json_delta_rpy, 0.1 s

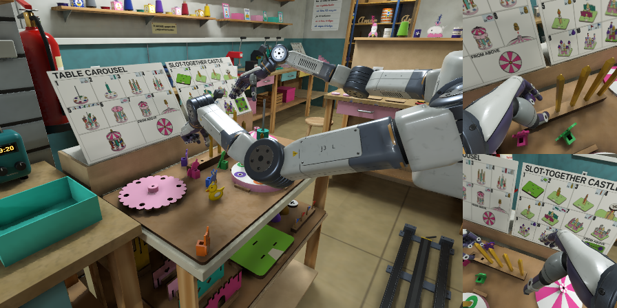R 782 -176 242, 0 47 -88, 100 -1 0, 96, tips 15 -12 123, 21 106 124, 4 106 125, -13 107 122, -28 104 102. L 783 70 112, 0 -47 -88, -100 0 0, 16, tips 15 -25 125, 15 -69 126, 6 -43 74, -10 -40 66, -22 -39 59. Base. Camera 106 754 471, 57 -72 -39, -78 -62 0

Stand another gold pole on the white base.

{"left": {"position": {"x": 0.4, "y": -6.0, "z": -3.6}}}
